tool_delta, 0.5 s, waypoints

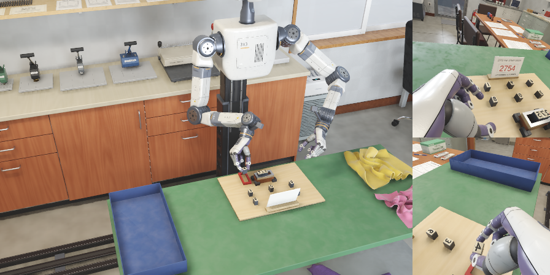R 160 1162 1519, 26 83 -50, -88 -1 -47, 8, tips 15 30 124, 15 62 125, 6 44 67, -10 40 59, -21 39 54. L 438 1132 1589, -73 64 -23, -30 0 95, 28, tips 15 -17 124, 15 -76 126, 6 -43 74, -10 -40 66, -22 -39 59. Base. Camera 1260, 0 55 84, 100 1 0

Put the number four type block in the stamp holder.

R519448495540500442492t501503499i501497499m500500499r499502499l500502499 L500500501500500500501t500501500i500500500m500500500r500499500l501501500 B500500500
